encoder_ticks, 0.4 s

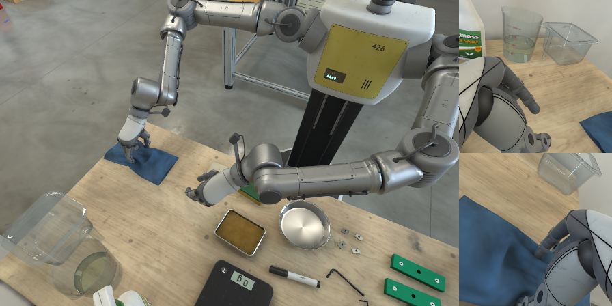R joints 27 90 -50 105 53 -36 52, 596 -576 16, 1 -1 -100, 99 -14 1, 36, tips 13 15 134, 16 87 136, 7 47 78, -11 43 69. L joints 87 14 -80 60 -100 28 -107, 662 -294 115, -19 -68 -71, -98 21 5, 17, tips 15 -28 134, 17 -74 135, 7 -47 80, -11 -44 72. Torso joints 739. Camera 948 -49 759, -54 -26 -80, -44 90 1
2354,3077,1474,3240,2651,1634,2642,36,13,15,134,16,87,136,7,47,78,-11,43,69,3036,2204,1134,2730,915,2372,836,17,15,-28,134,17,-74,135,7,-47,80,-11,-44,72,739

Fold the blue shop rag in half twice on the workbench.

2352,3062,1481,3275,2612,1598,2687,10,15,32,133,17,70,134,7,47,72,-11,43,64,3036,2203,1134,2729,916,2372,835,17,15,-27,134,16,-74,135,7,-47,80,-11,-43,72,738
